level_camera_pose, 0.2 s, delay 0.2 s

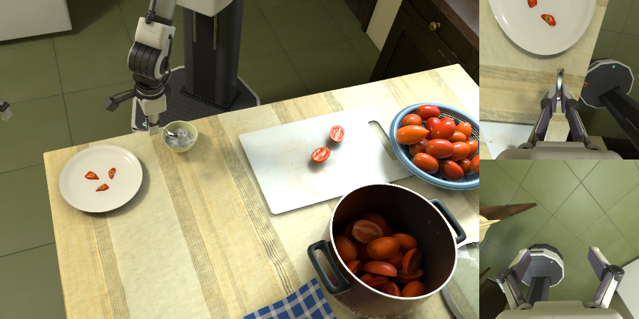R -588 974 823, 0 100 0, -90 0 43, 96. L -150 897 729, -4 100 -1, -43 -1 90, 6. Camera 1001, 6 81 58, 100 -7 0
R353744456500600500410500543096 L463724432496600499457499590006

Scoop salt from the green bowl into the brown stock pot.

L465729433485599494456499590000
